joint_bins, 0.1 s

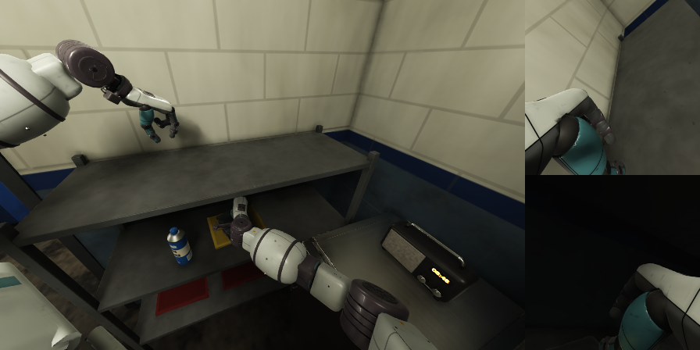R joints 58 -6 -86 72 -26 -48 102, 670 446 921, 46 49 -75, 79 17 59, 19, tips 21 31 153, 23 85 155, 9 54 92. L joints 99 98 -67 113 86 -71 -3, 510 603 1345, 12 24 -96, -96 27 -6, 16, tips 22 -33 153, 23 -84 155, 9 -54 93. Torso joints 562. Head 25 33. Camera 117 38 1563, 76 35 -54, 42 -91 0

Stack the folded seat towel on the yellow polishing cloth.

130 127 126 129 133 117 137 40 128 128 128 128 128 128 128 128 128 128 128 128 128 128 128 128 34 128 128 128 128 128 128 128 128 128 127 128 128
